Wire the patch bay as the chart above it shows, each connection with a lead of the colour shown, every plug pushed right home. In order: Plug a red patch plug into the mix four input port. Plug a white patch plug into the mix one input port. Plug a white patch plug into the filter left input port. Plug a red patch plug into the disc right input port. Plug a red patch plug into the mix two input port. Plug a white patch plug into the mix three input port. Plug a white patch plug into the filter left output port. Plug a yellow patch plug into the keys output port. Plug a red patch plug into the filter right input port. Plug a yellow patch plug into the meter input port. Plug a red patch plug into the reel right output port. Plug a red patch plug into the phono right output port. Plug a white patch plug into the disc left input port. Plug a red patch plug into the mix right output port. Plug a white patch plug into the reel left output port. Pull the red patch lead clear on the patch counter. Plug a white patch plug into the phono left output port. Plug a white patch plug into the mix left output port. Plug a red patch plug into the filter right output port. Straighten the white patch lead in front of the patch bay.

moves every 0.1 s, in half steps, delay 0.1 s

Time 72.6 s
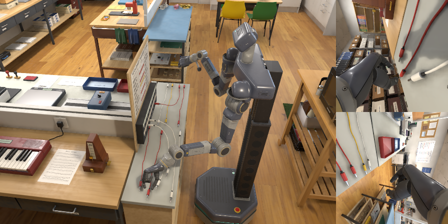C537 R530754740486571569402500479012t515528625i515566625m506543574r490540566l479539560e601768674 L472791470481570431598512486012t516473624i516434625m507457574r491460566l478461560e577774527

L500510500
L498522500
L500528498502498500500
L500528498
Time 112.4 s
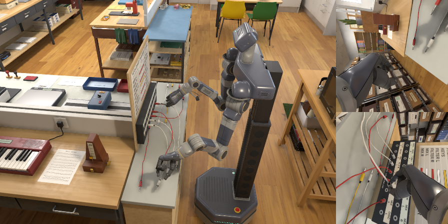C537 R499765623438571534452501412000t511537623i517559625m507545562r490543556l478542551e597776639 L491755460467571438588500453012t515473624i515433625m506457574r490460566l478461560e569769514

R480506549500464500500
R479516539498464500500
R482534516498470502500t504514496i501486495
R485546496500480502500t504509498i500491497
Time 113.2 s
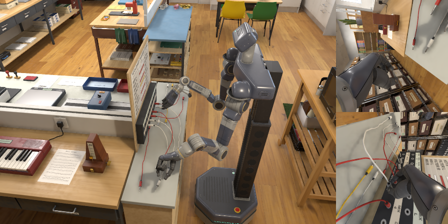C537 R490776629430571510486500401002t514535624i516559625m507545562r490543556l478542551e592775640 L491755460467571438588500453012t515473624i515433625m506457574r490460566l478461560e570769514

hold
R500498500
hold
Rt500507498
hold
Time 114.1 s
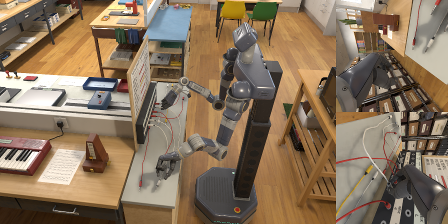C537 R489776629430571510486500401002t513535624i516559625m507545562r490543556l478542551e591775640 L491755460467571438588500453012t515473624i515433625m506457574r490460566l478461560e570769514

R494496503
R496498502
R496498500
R496500500t499507498
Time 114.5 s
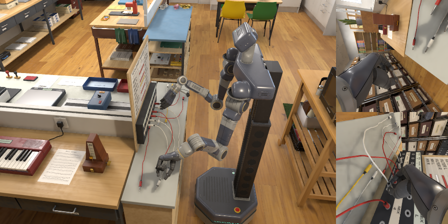C537 R488776629431572509488500401002t513535624i516559625m507545562r490543556l478542551e588774641 L490755460467571438588500453012t515473624i515433625m506457574r490460566l478461560e570769514

R496500500
R496498502
R496498502
R492500503t501509497i501492497
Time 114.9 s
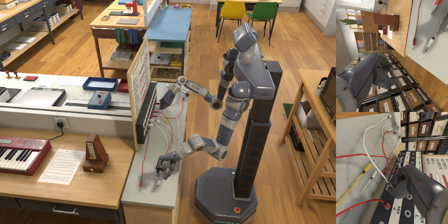C537 R486776629431572509488500401001t512536624i516559625m507545562r490543556l478542551e587774641 L491755460467571438588500453012t515473624i515433625m506457574r490460566l478461560e570769514

R502498502t501512496i502489497
Ri502490497
Ri502489496
Rt502512496
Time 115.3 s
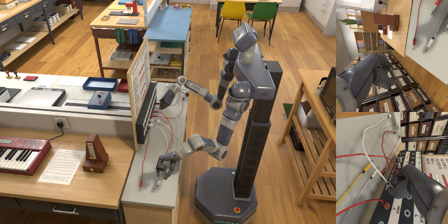C537 R486776629431572509488500401001t511536624i516559625m507545562r490543556l478542551e587774641 L490755460467571438588500453012t515473624i515433625m506457574r490460566l478461560e570769514

hold
hold
R506500501t503507498i501494498
R508500501
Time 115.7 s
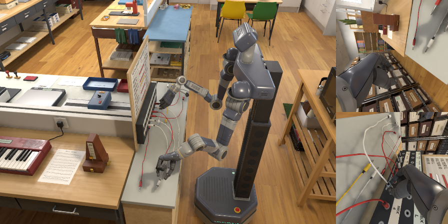C537 R486776629431572509488500401000t511537623i516558625m507545562r490543556l478542551e587774641 L491755460467571438588500453012t515473624i515433625m506457574r490460566l478461560e570769514

R508500499500508498500
R508498499500516496500
R506498499500520496500
R506500501500518496500
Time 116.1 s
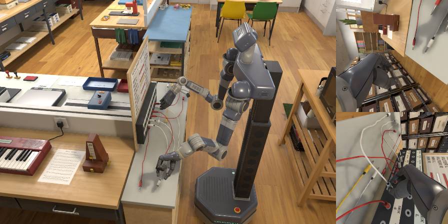C537 R488776628433573513482500402001t512536624i517559625m507545563r490543556l478542551e589775640 L491755460467571438588500453012t515473624i515433625m506457574r490460566l478461560e570769514

R504498501500512498500
hold
hold
hold
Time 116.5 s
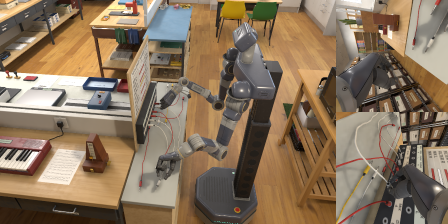C537 R488776629436574519473501404001t512536624i517559625m507545563r490543556l478542551e590775640 L491755460467571438588500453012t515473624i515433625m506457574r490460566l478461560e570769514

R502500504500498502500
R503500506500498504500
R501500506
R499498504
R498498502
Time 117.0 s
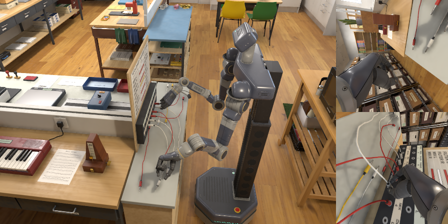C537 R488776629434573518474500404001t512536624i517559625m507545563r490543556l478542551e591775640 L491755460467571438588500453012t515473624i515433625m506457574r490460566l478461560e570769514

R498498502
R496498502
R496498502
R494498503
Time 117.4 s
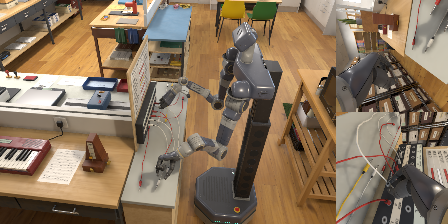C537 R487776630434573518474500404001t512536624i517559625m507545563r490543556l478542551e590775640 L491755460467571438588500453012t515473624i515433625m506457574r490460566l478461560e570769514

R492498503
R492498503
R504500501t501510497i500492498
Rt500511497i500491498
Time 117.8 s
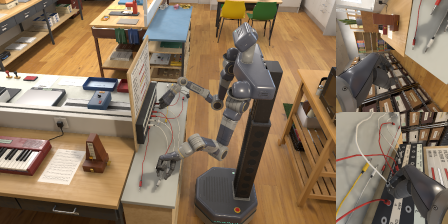C537 R486775630435573518474500403001t513536624i517559625m507545563r490543556l478542551e588774640 L491755460467571438588500453012t515473624i515433625m506457574r490460566l478461560e570769514

Ri501491497
Ri502489497
R502498502
hold
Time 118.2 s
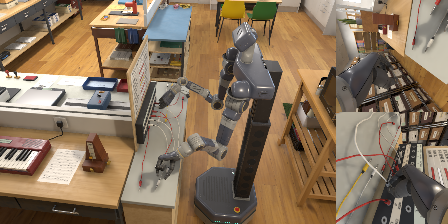C537 R486776630434573518474500404000t512537624i516559625m507545562r490543556l478542551e589775640 L490755460467571438588500453012t515473624i515433625m506457574r490460566l478461560e569769514

Rt501507498i501492498
Ri501492497
hold
R506500501
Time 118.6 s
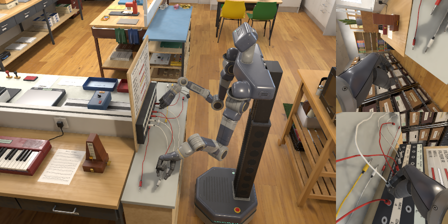C537 R486776630434573518474500404000t512537624i516559626m507545562r490543556l478542551e589775640 L491755460467571438588500453012t515473624i515433625m506457574r490460566l478461560e570769514

R510498499498498498500
R510496497497496492500
R508494497497496490500
hold
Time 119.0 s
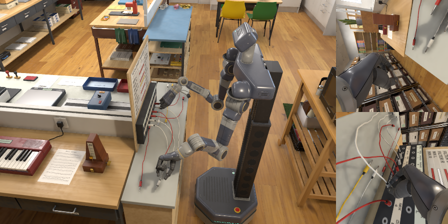C537 R487776629436575516475500403000t512537624i516558625m507545563r490543556l478542551e588774640 L491755460467571438588500453012t515473624i515433625m506457574r490460566l478461560e570769514

R502498502500498498500
R502498502
hold
hold
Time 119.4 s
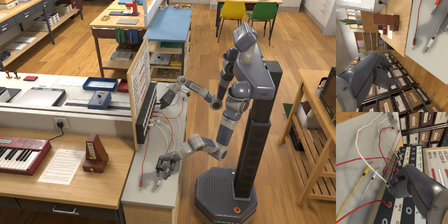C537 R488775629438577515477500403000t512537624i516558625m507545563r490543556l478542551e587774640 L491755460467571438588500453012t515473624i515433625m506457574r490460566l478461560e570769514

R502498500500502500500
R500498500502506502500
R498498500502506502500
R498498500
R496498502
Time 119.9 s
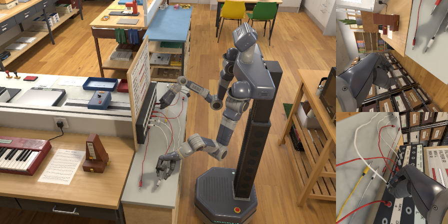C537 R487775629438576518474501403000t512537624i516558625m507545563r490543556l478542551e587774640 L491755460467571438588500453012t515473624i515433625m506457574r490460566l478461560e570769514

R496500502
R496500502
R496498502
R496498502
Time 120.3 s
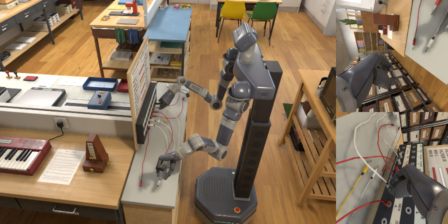C537 R486775629438576518474501404000t512537624i516558625m507545563r490543556l478542551e586774640 L491755460467571438588500453012t515473624i515433625m506457574r490460566l478461560e570769514

R494500503
R490500503
R490498503
R490498503
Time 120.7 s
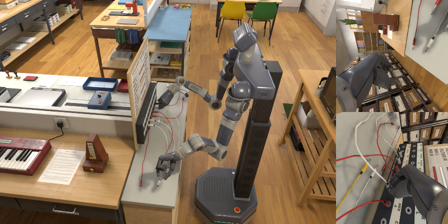C537 R484775629438576518474501404000t512537624i516558625m507545563r490543556l478542551e584773640 L491755460467571438588500453012t515473624i515433625m506457574r490460566l478461560e570769514

R490498503
R490498503t501510497
R494500503t503503499i500497499m500500501r500500501l500500501
R497500504m500499502r500499502l501499502
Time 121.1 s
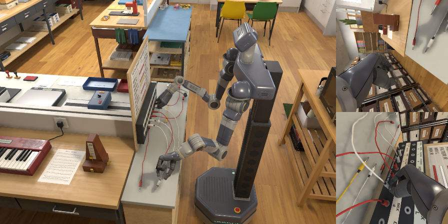C537 R482775629438576518474501404000t512542623i517554624m507545563r490543556l478542551e582773640 L491755460467571438588500453012t515473624i515433625m506457574r490460566l478461560e570769514

Rm500499503r500499502
Rm500499503r500499502l501499502
Rm500500503r500499502l500500502
hold
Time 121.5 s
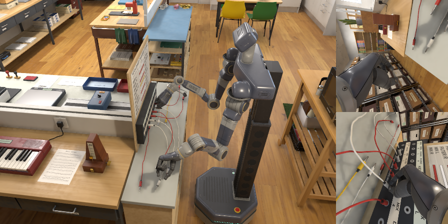C537 R481775629438576518474501404000t514542622i517554624m507544566r490542559l479541553e582773640 L491755460467571438588500453012t515473624i515433625m506457574r490460566l478461560e570769514

R502504502500498502500t502499500i500501500m500500502r500500502l500500502
R506506503500494504500t501493501i499506501m500499503r500499504
R510508503501488506500t501487502i498511502m500499504r500499505l501498505
R512510502501484510500t502487502i499511501m499499504r500499505
R510508501501486510500t501489502m499499503r500500502
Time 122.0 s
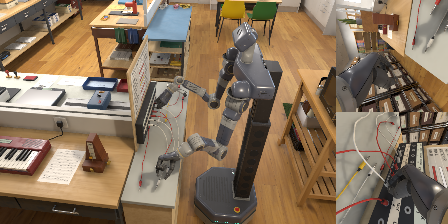C537 R482776629435575515478501402001t514535623i516560625m507543570r490540563l478540556e583773640 L491755460467571438588500453012t515473624i515433625m506457574r490460566l478461560e570769514

R506504501499490506500t501496500i500503500m500500502r500500501l500500501
R504502501499494504500t500499500m500501502
hold
hold
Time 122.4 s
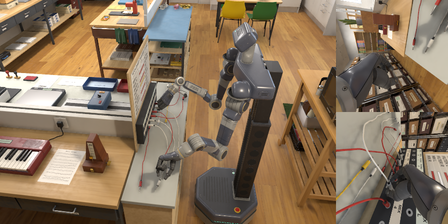C537 R483777629430571510486500401013t515527624i515566625m506543573r490540566l479539559e586774641 L491755460467571438588500453012t515473624i515433625m506457574r490460566l478461560e570769514

Rt500502500i500499500
Rt500506500i500496500
hold
Rt500505500i500496500
Rt500504500i500496500
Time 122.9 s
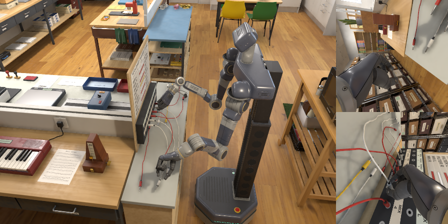C537 R483777629430571510486500401007t515531624i516564625m506544574r490540566l479539559e586774641 L491755460467571438588500453012t515473624i515433625m506457574r490460566l478461560e570769514

Rt500504500i500496500
Rt500505500i501495500
Rt500502499i500498499
Rt500509497i501492497m500500499r500500499l500501499
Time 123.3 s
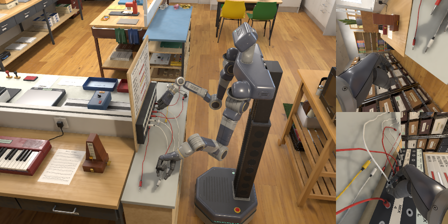C537 R483777629430571510486500401002t515534625i516560626m506544574r490540566l479539559e586774641 L491755460467571438588500453012t515473624i515433625m506457574r490460566l478461560e570769514

Rt501515494i502485494m500500497r500500497l501500497
Rt502519493i503483493l501501497
Rm500500497r500500497
Ri503483494m500500497r500500497l501500498
Rm500500497l500500498
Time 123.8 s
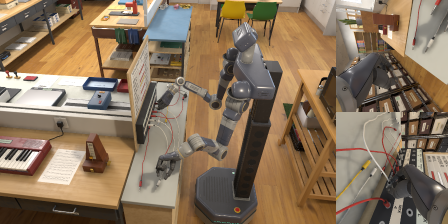C537 R483777629430571510486500401001t515536624i516559625m506544571r490540562l479540556e586774641 L491755460467571438588500453012t515473624i515433625m506457574r490460566l478461560e570769514

Rm500500497r500500497l500500498
R502498502
R500496502m500500497r500501497l500501498
R498496502
R496496502m500500497r500501498l500501498
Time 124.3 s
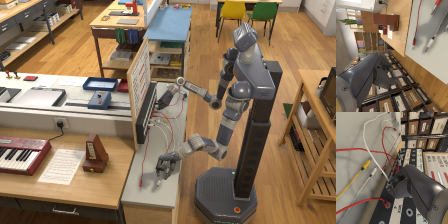C537 R483777629430571510486500401001t515536624i516559625m506544567r490540559l479540553e586774641 L491755460467571438588500453012t515473624i515433625m506457574r490460566l478461560e570769514

R494496503
R494496503m500500497r500501499l500501499
R494496503
hold
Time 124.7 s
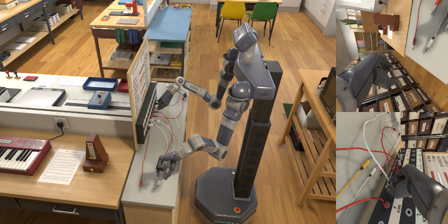C537 R482776629430571509486500401001t516536624i516559625m506544564r490541557l478541551e585774641 L491755460467571438588500453012t515473624i515433625m506457574r490460566l478461560e570769514

Rm500501500r499501499
hold
Ri503482493
Rt502528487i505473487
R494498503t502527488i504474488
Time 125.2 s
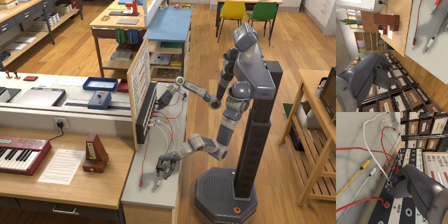C537 R482776629430571509486500401001t517536624i517559625m507545563r490543556l478542551e585773641 L491755460467571438588500453012t515473624i515433625m506457574r490460566l478461560e569769514

R494498503t500512496i501488496
Rt500499500i500501500
Rt500498500i500502500
Rt500497500i500503500
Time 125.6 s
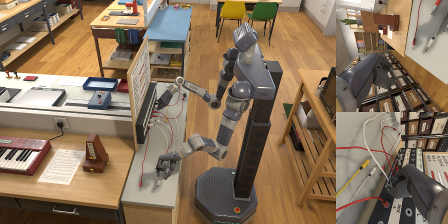C537 R482776629430571510486500401003t517534624i516560625m507545563r490543556l478542551e584773641 L491755460467571438588500453012t515473624i515433625m506457574r490460566l478461560e569769514

R502498502i500503500
R508498501t500498500
R510500501t499498500m500500502r500499502l500499501
R508500501t498501500i499499500m500499509r501497507l501498507
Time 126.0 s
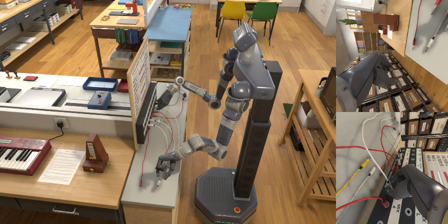C537 R482776629430571510486500401007t517532624i516563625m507545563r490542556l478542551e584773641 L490755460467571438588500453012t515473624i515433625m506457574r490460566l478461560e569769514

Rt498504500i499496500m500498511r500498510l501497508
hold
R500500502t500504500i501495500
Rt500501499i500498499
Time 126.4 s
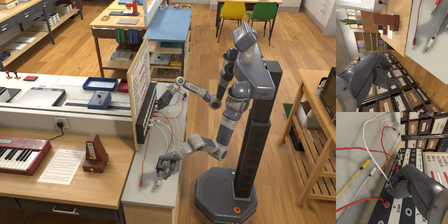C537 R482776629430571510486500401003t515534624i515561626m507543574r490540566l479539559e585774641 L491755460467571438588500453012t515473624i515433625m506457574r490460566l478461560e570769514

R500498502t501513495i502486495m500500498r500500498l500501499
Rt503525490i505476489m500500497r500500497l501500497
R500498502t504531486i506471485m500500497l501500497
R498498502m500500497r500500497l501501497
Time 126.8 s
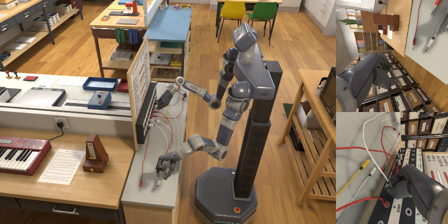C537 R482776629430571510486500401000t515536624i516558625m507544572r490540564l479539557e585774641 L491755460467571438588500453012t515473624i515433625m506457574r490460566l478461560e570769514

R496500502m500500497r500500497l501501497
R495500505m500500497
R489500505m500500497r500501497l500500498
R483500506
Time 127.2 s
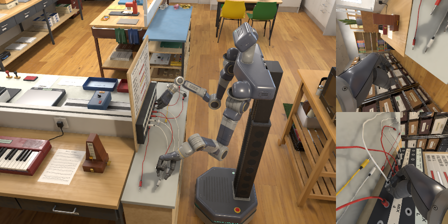C537 R481776630430571509486500401000t516537624i516558625m507544568r490540561l479540554e584773641 L491755460467571438588500453012t515473624i515433625m506457574r490460566l478461560e570769514

R483500506m500500497r500501497l500500498
R481500508
R479500509m500500497r500501498l500501498
R475500509
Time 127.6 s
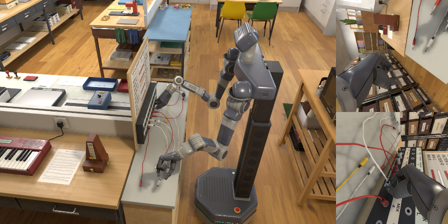C537 R479776630430571509487500401000t517536624i516558624m507544565r490541558l479540552e582773641 L491755460467571438588500453012t515473624i515433625m506457574r490460566l478461560e569769514

R479500509
R485500508t502526489i505474488m500501499r500501499l500501500
Rt500512496i502488496
Rt499500500i500501500m500500501r500499500l500499500
